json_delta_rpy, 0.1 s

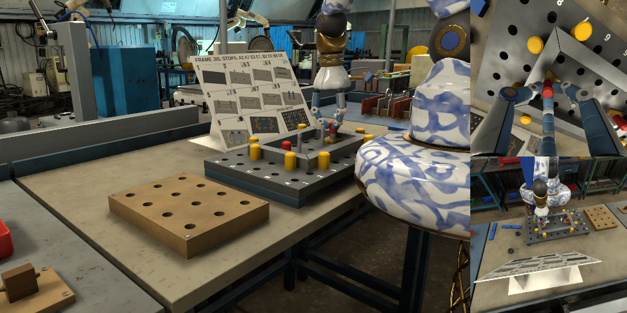R 190 -322 90, -6 1 -100, 70 71 -4, 14, tips 0 -17 147, 13 8 146, -11 6 145. Base. Camera 432 638 298, 2 -96 -29, -100 -1 -2

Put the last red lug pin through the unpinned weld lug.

{"arm": {"position": {"x": 0.0, "y": -0.1, "z": -2.1}, "grip": 0.00, "index": {"index_x": 0.1, "index_y": -1.1, "index_z": 0.0}}}
